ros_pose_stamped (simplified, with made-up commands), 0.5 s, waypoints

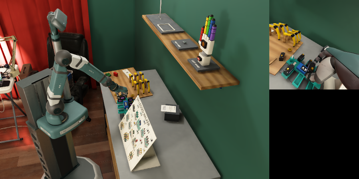R 213 472 164, -19 16 -97, 63 78 1, 21, tips 15 22 124, 16 71 125, 6 45 63. Base. Camera 1204 -580 1258, -52 63 -58, 77 64 0
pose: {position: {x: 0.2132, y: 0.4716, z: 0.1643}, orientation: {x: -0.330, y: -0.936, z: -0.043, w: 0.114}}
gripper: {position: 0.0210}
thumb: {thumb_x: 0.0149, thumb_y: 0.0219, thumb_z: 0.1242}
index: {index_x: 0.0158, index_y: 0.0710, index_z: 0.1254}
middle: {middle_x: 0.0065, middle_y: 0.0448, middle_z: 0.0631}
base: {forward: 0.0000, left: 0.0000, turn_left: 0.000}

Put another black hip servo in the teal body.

pose: {position: {x: 0.2388, y: 0.4316, z: 0.1108}, orientation: {x: -0.358, y: -0.927, z: -0.045, w: 0.106}}
gripper: {position: 0.0060}
thumb: {thumb_x: 0.0179, thumb_y: 0.0410, thumb_z: 0.1192}
index: {index_x: 0.0179, index_y: 0.0517, index_z: 0.1204}
middle: {middle_x: 0.0065, middle_y: 0.0449, middle_z: 0.0630}
base: {forward: 0.0001, left: 0.0000, turn_left: 0.000}
